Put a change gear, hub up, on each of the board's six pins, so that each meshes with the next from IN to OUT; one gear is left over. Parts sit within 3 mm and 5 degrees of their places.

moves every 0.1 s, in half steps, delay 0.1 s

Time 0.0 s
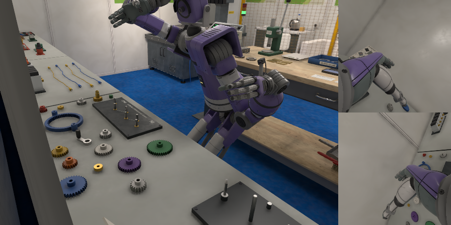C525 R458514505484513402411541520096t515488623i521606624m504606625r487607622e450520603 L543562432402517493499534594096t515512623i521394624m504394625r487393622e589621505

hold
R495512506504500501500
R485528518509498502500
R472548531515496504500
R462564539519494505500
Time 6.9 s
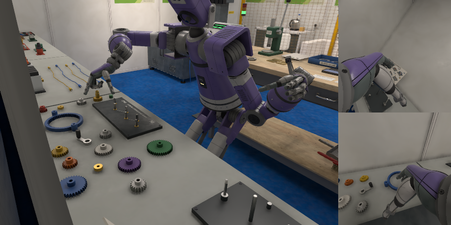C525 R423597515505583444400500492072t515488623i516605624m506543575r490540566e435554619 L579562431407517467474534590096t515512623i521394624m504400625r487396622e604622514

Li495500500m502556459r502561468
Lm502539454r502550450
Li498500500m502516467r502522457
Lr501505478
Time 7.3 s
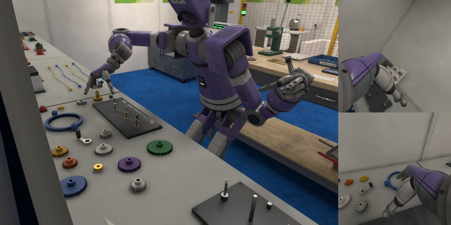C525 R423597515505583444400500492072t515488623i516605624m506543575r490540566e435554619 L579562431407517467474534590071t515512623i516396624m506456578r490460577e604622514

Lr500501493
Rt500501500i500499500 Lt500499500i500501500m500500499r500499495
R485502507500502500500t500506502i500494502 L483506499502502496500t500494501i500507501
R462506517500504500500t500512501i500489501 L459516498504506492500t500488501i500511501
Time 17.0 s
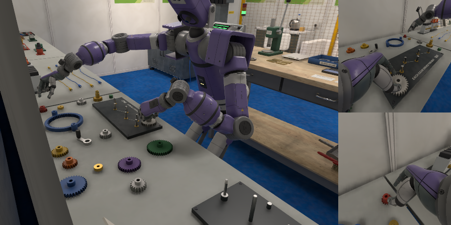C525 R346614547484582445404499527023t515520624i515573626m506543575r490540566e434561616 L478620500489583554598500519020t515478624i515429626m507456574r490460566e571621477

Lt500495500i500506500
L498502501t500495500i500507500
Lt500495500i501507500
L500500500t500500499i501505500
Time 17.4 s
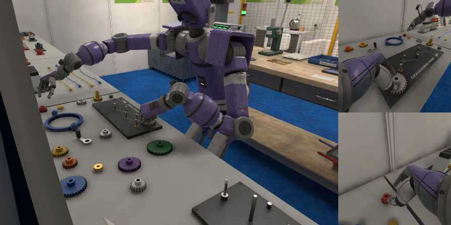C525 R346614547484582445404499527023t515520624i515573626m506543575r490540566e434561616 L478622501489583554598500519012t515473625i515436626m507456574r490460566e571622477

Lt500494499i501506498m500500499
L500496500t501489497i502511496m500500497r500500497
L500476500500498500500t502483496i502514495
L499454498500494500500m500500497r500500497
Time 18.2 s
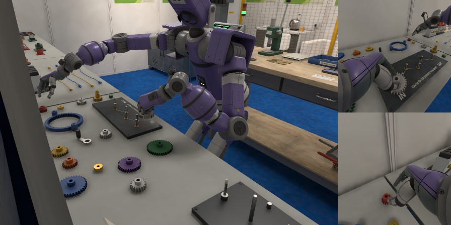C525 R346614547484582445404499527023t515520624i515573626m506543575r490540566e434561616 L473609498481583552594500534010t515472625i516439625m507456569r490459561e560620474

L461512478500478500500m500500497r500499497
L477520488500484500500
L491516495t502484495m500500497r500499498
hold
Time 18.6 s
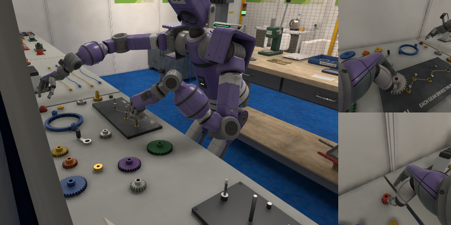C525 R346614547484582445404499527023t515520624i515573626m506543575r490540566e434561616 L466611494474583549588500547010t515472625i516439625m507456566r490459558e557621476

Lm500499497r500499498
hold
hold
hold
hold
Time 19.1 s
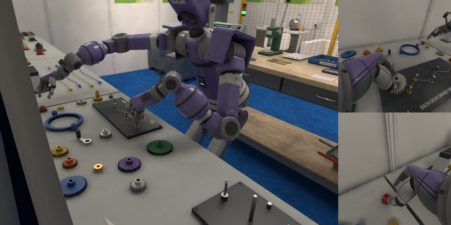C525 R346614547484582445404499527023t515520624i515573626m506543575r490540566e434561616 L466612494474583549588500547010t515471624i516438626m507455563r490458556e557621476

L502504499
L502510499
L500514500
L501518502
L501522502
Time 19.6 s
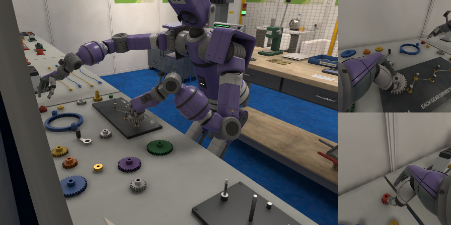C525 R346614547484582445404499527023t515520624i515573626m506543575r490540566e434561616 L466614494474583549588500547010t515471624i516438626m507455563r490458556e559622477

L500526500
L500526500
L502524499
L502520499
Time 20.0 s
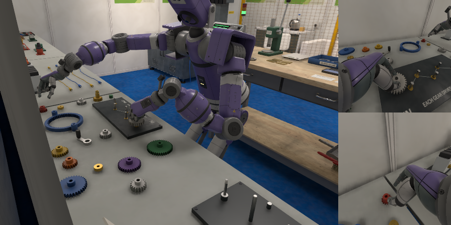C525 R346614547484582445404499527023t515520624i515573626m506543575r490540566e434561616 L466619494474583549588500547010t515471624i516438626m507455563r490458556e562623479

L500516500
hold
hold
hold
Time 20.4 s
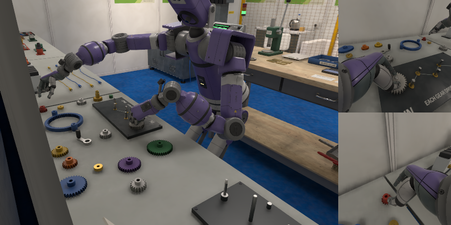C525 R346614547484582445404499527023t515520624i515573626m506543575r490540566e434561616 L466622494474583549588500547010t516471624i516438626m507455563r490458556e563623479

R498516491 L500500500t501493498i501508498
R495532481t500502500i500498500 L500502500t501500500i500501500
R492544472t500505499i500495499m500500499 Lt500501500i500499500
R494544474t500502500i500498500 Lt500501500i500498500
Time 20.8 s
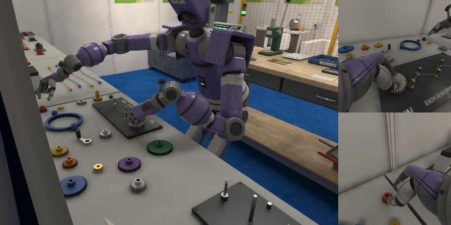C525 R346618545484582445404500527022t515521624i515572626m506543575r490540566e433564611 L466622494474583549588500547012t516472624i516437626m507455563r490458556e564623480

R496536477t500504499i500495499e495512465 Lt500502500i500498500
R497526484t500500501i500499500m500501501 Lt500502500i500497500
R497514490500500500500t500503500i500495500 Lt500508500i500492500m500501504r500501504
R497508497 Lt499506500m500501506r500501505
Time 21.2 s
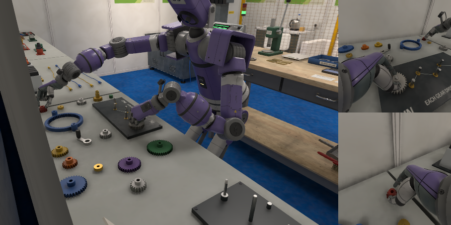C525 R345625541484582445404500527017t515524624i515569625m506543574r490540566e433566605 L466622494474583549588500547015t516475624i516434626m507455563r490458556e563623479

Rt500504500i500496500 Lt499504500r500500506
Ri500495500 Li499498500m499500506r500501506
Rt500503500i500495500 Lm499500506r500501505
Rt499504500i500495500
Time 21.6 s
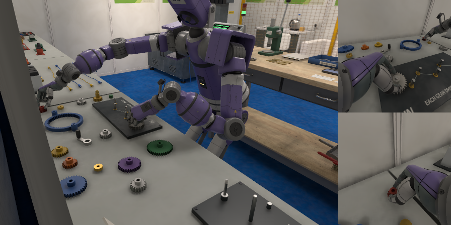C525 R344626540484582445404500527012t515527624i515564626m506544575r490540566e433566605 L466622494474583549588500547023t515480624i515427626m506456570r490459563e563623479

R500496500t500504499i500497499m500500499 L500496500
R500474500500498500500t500509498i501492497m500500497r500500498 L502478499500498500500m500500501r500500501
R504450499500494500500t501514496i502487495r500500497 L499456493500496500500
R526430494500484500500m500500497r500500497 L490452464501486502500
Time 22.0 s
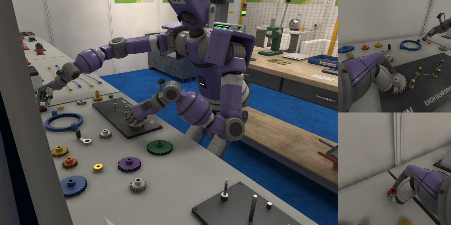C525 R344622540485582445403500526010t515528624i515563625m506544573r490540565e433564607 L466619494473583549588500548023t515480624i515427626m506456574r490459566e561622478

R549424487500474500500t502515496i502487496m500500497r500500497 L482460432501476502500
R575442481500468500500m500500497r500500497 L476474413500470500500
R594466476499466498500m500500497r500500497 L473488405500468500500
R603484474499464498500 L472496401500468500500
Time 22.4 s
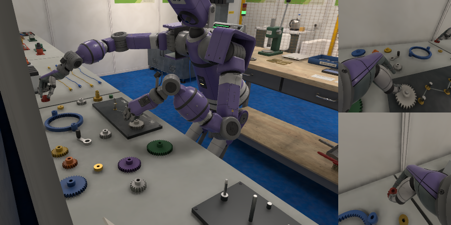C525 R357609537495582443400499508010t515529624i515562625m506544569r490540561e435558619 L461611479465583544578500563023t515480624i515427626m506456574r490459566e556619474

R603494474502466499500m500500497r500501497 L473498403498468501500
R606500471502466499500 L475500401498468501500
R609502471499464498500 L473502403500466503500
R609502471499464498500m500500497r500501498e509492524 L472500401500466503500
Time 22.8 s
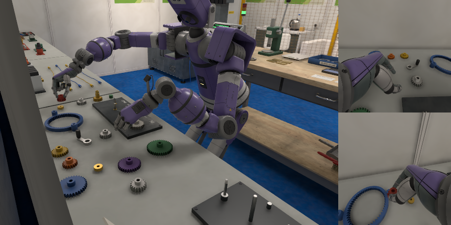C525 R379608531508582444401499484010t515529624i515562625m506544566r490541558e438558627 L455611458456582535562500579023t515480624i515427626m506456574r490459566e551617471

R606500471499464498500 L472500404498468501500
R605500472500466497500 L473500403500468500500
R608502470500466497500 L472502401500468500500
R606502471500466500500 L472500404498468501500
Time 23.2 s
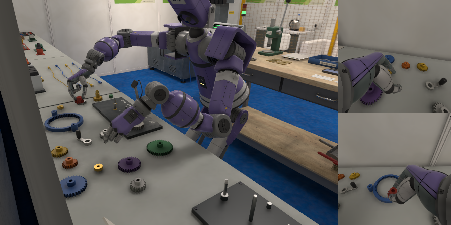C525 R402608525522582448408500460010t515529624i515562625m507544564r490542556e439557630 L448611437448582524542499591023t515480624i515427626m506456574r490459566e543612469

R606502471500466500500 L472500404498468501500
R605500472500466497500 L472502404498468501500
R605500469500466497500 L470504405498468501500
R605500469499466498500e492498481 L471506415498470501500
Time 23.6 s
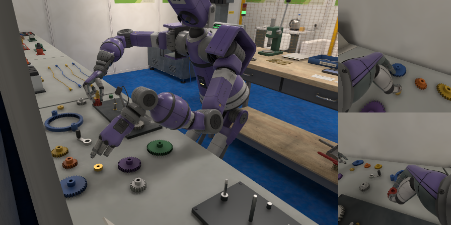C525 R424608519534582455420500439010t515529624i515562625m507544564r490542556e439557629 L442611417444582513521499598023t515480624i515427626m506456574r490459566e533605466

R608502470500464500500e488494471 L471510428498472501500
R606502471500466500500 L473514449497480500500
R603504471502468499500 L480516470497486500500
R596504474499470498500 L488510486
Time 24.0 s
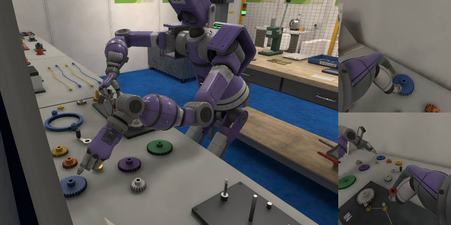C525 R447608512544582465438500422010t515529624i515562625m507544564r490542556e436557622 L436614403442582503504499600023t515480624i515427626m506456574r490459566e525598465

R584508476499472498500
R564516483500478500500
R539518488500486500500
R517512496500492500500
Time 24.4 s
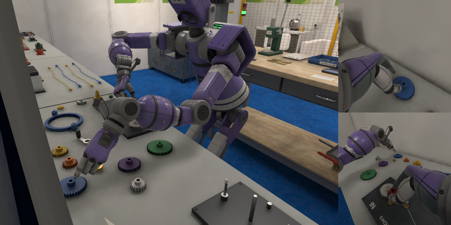C525 R463611508550582473453500412010t515529624i515562625m507544564r490542556e434560615 L435615402442581501502500600023t515480624i515427626m506456574r490459566e524598466

hold
hold
hold
hold
hold
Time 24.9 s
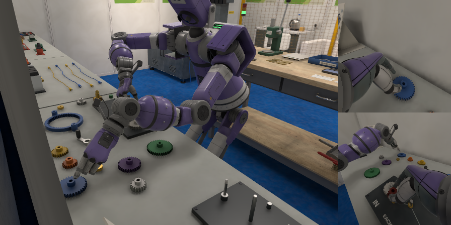C525 R464612508551582474455500411010t515529624i515562625m507544564r490542556e434560614 L435615402442581501502500600023t515480624i515427626m506456574r490459566e524598466

hold
R500506500500498500500
R500512500500496500500
R502516499
R502518499e499502496
R500522500
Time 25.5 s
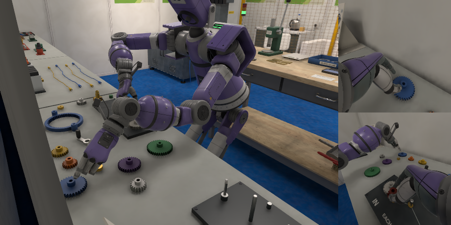C525 R464614507551582475457500410010t515529624i515562625m507544564r490542556e434561614 L435615402442581501502500600023t515480624i515427626m506456574r490459566e524598466

R498524501
R500526500
R500524500
R500520500
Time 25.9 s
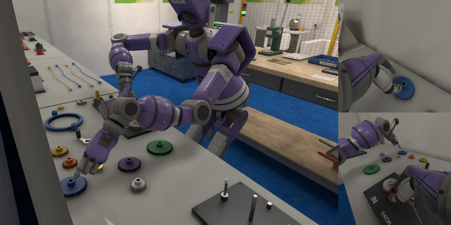C525 R464619508551582475457500410010t515529624i515562625m507544564r490542556e434563613 L435615402442581501502500600023t515480624i515427626m506456574r490459566e524598466

R500516500
R500508500
hold
hold
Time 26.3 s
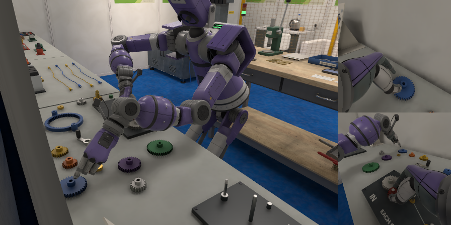C525 R464622508551582475457500410010t515529624i515563625m507544564r490542556e434564613 L435615402442581501502500600023t515480624i515427626m506456574r490459566e524598466

R500502500t500507498i501493498 L489514499
Rt499500500i500499500 L479530500t500498500i500503499
Rt500499500i500501500 L471542503t500496500i500506499
R500502500t500498500i500502500 L473540502t500498500i500502500
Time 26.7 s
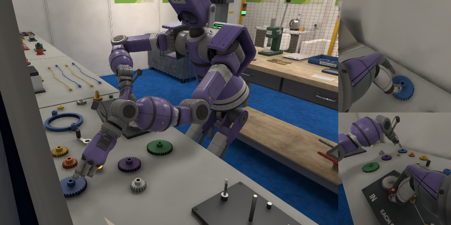C525 R464622508551582475457500410011t515528624i515563625m507544564r490542556e434564613 L432619402442581501502500600022t515479624i515428625m506456574r490459566e522597467

Rt500498500i500502500 L477534501t500497500i500504500
R500502500t500497500i500503500 L483524501i500502500
Rt500494500i500507500m500500502r500499504 L490516501t500496500i500505500
Ri500507500m500497504r500499505 L494506500t500496500i500505500
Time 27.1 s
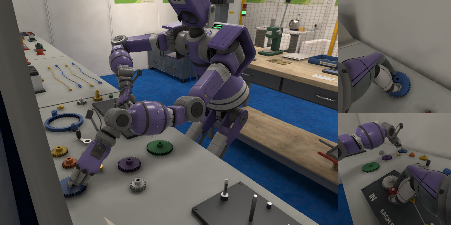C525 R464622508551582475457500410015t515525624i515566625m507544564r490542556e434565613 L428625402442582501502500600017t515476624i515432625m506456574r490459566e519595468

Ri500506500m500498507r500499506 L497502500t500496500i500505500
Ri500504500m500499507r500499506 Lt499496500i500505500
Ri500504500m500501506 Lt500501500i501505500
Lt500496499i500505499
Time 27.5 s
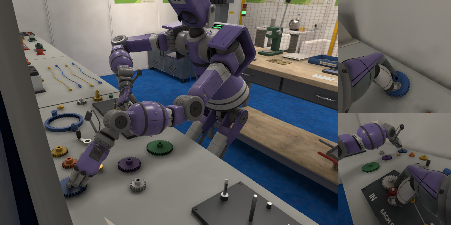C525 R464622508551582475457500410022t515521624i515572625m507542571r490540564e434565613 L427626402442581501502500600011t515472625i515436626m506456574r490459566e518595468

R500496500i499502500r500500501 L500496500t501490497i501510496m500500497r500500497
R500476500500502500500r500500501 L500474500t502484495i502513495
R498450501500506500500i500499500 L501448504500502500500m500500497r500500497
R490428506500518500500 L506428526500510500500i502513496m500500497r500500497
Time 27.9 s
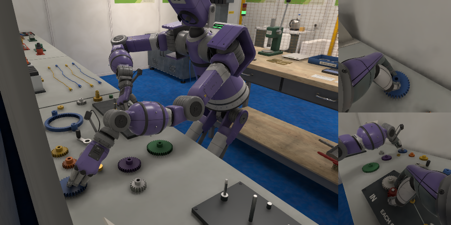C525 R464619508551582475456500410023t515520624i515575625m507543574r490540566e434563614 L427622402442581501502500600009t515471624i515438625m506456571r490459563e518594468

R476420512500530500500 L512426555500516500500t501486497m500500497
R457426520500536500500i500499500e508466538 L518444581500518500500m500500497r500500497
R438442526500538500500e510470543 L521466597502518499500e534546513
R426464530500536500500 L522488604502520499500m500500497r500499497e535546517
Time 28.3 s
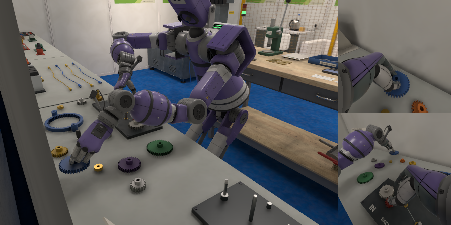C525 R457604511544582464437500422023t515520624i515574625m507543574r490540566e436557622 L430609415442581507512501599009t515471624i515438625m506456568r490459560e524602469

R416478534500538500500 L520494608500520500500e533546524
R415492535502538499500 L522502610502520499500e530544527
R413496534500536500500 L522500610502520499500t502486496m500500497r500499498
R413500534501536502500 L520500608502520499500
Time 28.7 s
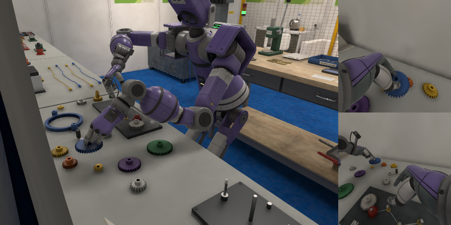C525 R439599518533582454418500442023t515520624i515573625m507543574r490540566e440556631 L436608438444582514526501597009t515471624i515437625m506456565r490458558e531611475

R415502535501536502500 L520502608503520500500e525530526
R422500532500534500500 L520502608503520500500e529522512
R429500528500532500500 L522502610500520500500e528518505
R449500520501524502500 L522500607500520500500e519518513
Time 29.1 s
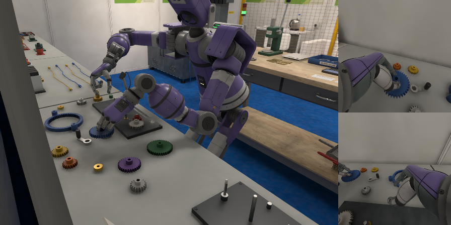C525 R421599524520582447406500465023t515520624i515573625m507543574r490540566e442556634 L440608461446581522539501592009t515471624i515437625m506456563r490458556e536617478

R465500514501516502500 L522500610502520499500e512518524
R481500508 L520500611502520499500e508516525
R494502502500504500500 L520500608502520499500e509506508
L522502610502520499500e508506506
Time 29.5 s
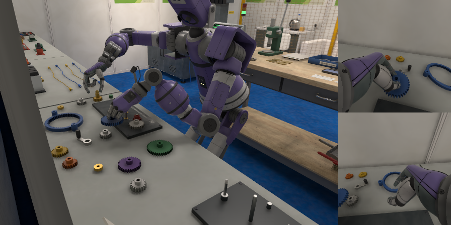C525 R415599527515583446403500474023t515520624i515573625m507543574r490540566e442556635 L445608484450581529551501586009t515471624i515437625m506456563r490458556e539620482

L522502607502518499500e500508513
L521506603502518499500e498504504
L518510590500516500500e501502502
R500498500 L513516565500514500500e505504506
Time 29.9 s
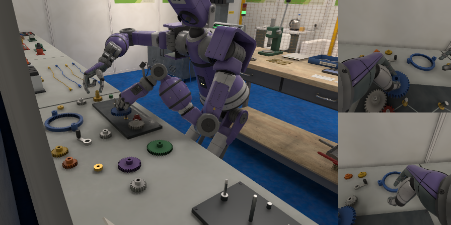C525 R415600527514583445403500475023t515520624i515573625m507543574r490540566e442556635 L451609506454582535562500579009t515471624i515437625m506456563r490458556e539620484

L507518539502510499500
L504512520
hold
hold
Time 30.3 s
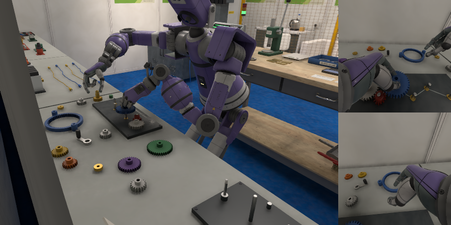C525 R415599527514583445403500475023t515520624i515573625m507543574r490540566e442556635 L452612513457582538566500575009t515471624i515437625m506456563r490458556e540622485

hold
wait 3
L500502500500496500500
L500504500501492502500
L498506501501490502500e498502504
